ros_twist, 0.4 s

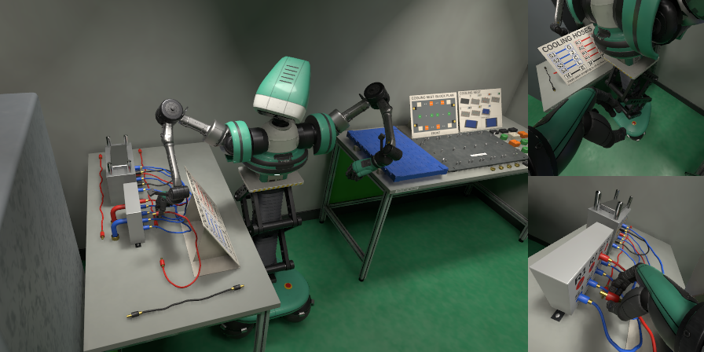R 82 -556 981, -7 -30 -95, -100 2 7, 14, tips 15 31 124, 24 60 125, 6 60 125, -10 43 56, -22 41 51. L 254 290 1143, -35 20 -92, 32 94 9, 29, tips 15 -25 124, 24 -69 125, 7 -68 125, -10 -40 66, -21 -39 60. Base. Camera 1444 -670 2093, -76 33 -56, 35 93 8

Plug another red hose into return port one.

right_twist: {linear: {x: -0.002, y: -0.053, z: 0.000}, angular: {x: 0.03, y: 0.00, z: 0.02}}
right_gripper: {position: 0.000}
right_thumb: {thumb_x: 0.000, thumb_y: 0.000, thumb_z: 0.000}
right_index: {index_x: 0.000, index_y: 0.000, index_z: 0.000}
right_middle: {middle_x: 0.000, middle_y: 0.000, middle_z: 0.000}
right_ring: {ring_x: 0.000, ring_y: 0.000, ring_z: 0.000}
right_little: {little_x: 0.000, little_y: 0.000, little_z: 0.000}
left_twist: {linear: {x: 0.000, y: 0.000, z: 0.000}, angular: {x: 0.00, y: 0.00, z: 0.00}}
left_gripper: {position: 0.029}
left_thumb: {thumb_x: 0.000, thumb_y: 0.000, thumb_z: 0.000}
left_index: {index_x: 0.000, index_y: 0.000, index_z: 0.000}
left_middle: {middle_x: 0.000, middle_y: 0.000, middle_z: 0.000}
left_ring: {ring_x: 0.000, ring_y: 0.000, ring_z: 0.000}
left_little: {little_x: 0.000, little_y: 0.000, little_z: 0.000}
cmd_vel: {linear: {x: 0.000, y: 0.000}, angular: {z: 0.000}}
